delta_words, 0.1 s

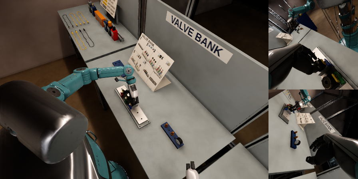R 275 804 120, 35 85 41, 1 -44 90, 30, tips 15 24 125, 24 69 125, 6 69 125. L -4 867 572, 0 100 0, -43 0 90, 22, tips 22 -28 125, 24 -67 126, 5 -63 125. Base. Camera 977, 0 79 61, 100 0 0

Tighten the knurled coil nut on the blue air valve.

R right 0 open 1t500500500i500500500 L up 8 cw 6 open 9t495504500i500497500m501492500 B500500500
